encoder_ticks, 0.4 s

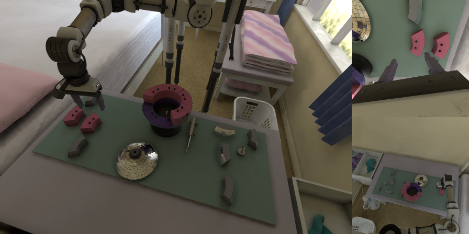R joints 75 97 -98 87 -82 83 1, 723 -296 133, -1 1 -100, 19 -98 -1, 72. Torso joints 637. Base. Camera 1069 97 604, -64 -12 -76, -26 96 7
2898,3156,935,3043,1119,2993,2057,72,637,0,0,2048

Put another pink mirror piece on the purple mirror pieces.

2873,3129,907,2963,1107,2969,2176,72,637,0,0,2048
